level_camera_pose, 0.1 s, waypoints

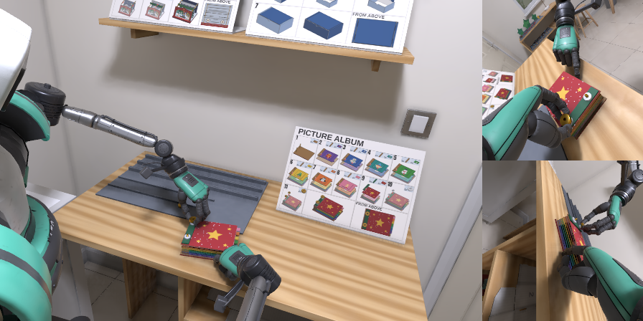R 35 680 660, 16 90 41, -66 -22 72, 0, tips 33 78 94, 29 110 121, 6 40 64, -10 37 59, -22 37 54. L -97 614 810, 3 100 1, -88 2 47, 15, tips 15 -33 123, 24 -64 125, 6 -62 124, -10 -43 56, -22 -42 51. Base. Camera 679, 3 45 89, 100 -8 0
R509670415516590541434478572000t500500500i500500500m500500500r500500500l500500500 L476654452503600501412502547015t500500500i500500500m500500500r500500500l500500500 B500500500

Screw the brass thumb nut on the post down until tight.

Ri500498501 L476654452501600499473502596001t502482494i499510497m500508497
